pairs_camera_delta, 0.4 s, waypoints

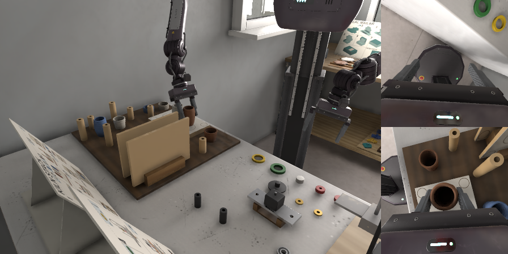R -6 -51 1166, 28 96 5, -85 27 -46, 53. L 491 24 1036, -25 89 37, -90 -36 25, 110. Base. Camera 1322, -1 -87 -49

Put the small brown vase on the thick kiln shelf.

R: position x=+3 y=+14 z=+11 rotation rx=+0.1 ry=+0.0 rz=+0.0 grip=-10 | L: position x=+0 y=+0 z=+0 | base forward=+0 left=+0 turn_left=+0.0
